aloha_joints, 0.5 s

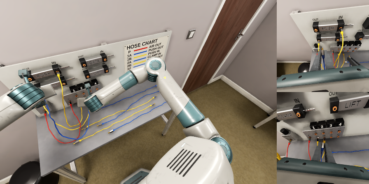R joints 107 3 -106 100 -125 75 -59, 694 116 187, 72 9 -69, -13 -96 -26, 14. L joints 129 52 -109 117 -107 76 -106, 674 296 353, 70 8 -71, 12 -99 0, 14. Torso joints 681. Base. Camera 111 124 868, 54 -38 -75, -52 -85 6
[2.249, 0.899, -1.898, 2.047, -1.861, 1.319, -1.848, 0.11, 1.862, 0.058, -1.856, 1.748, -2.173, 1.305, -1.037, 0.11, 0.681, 0.000, 0.000, 0.000]

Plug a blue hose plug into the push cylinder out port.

[2.253, 0.985, -1.865, 1.925, -1.773, 1.226, -2.163, 0.00, 1.773, -0.043, -1.899, 1.497, -2.202, 1.144, -1.239, 0.00, 0.681, 0.000, 0.000, 0.000]
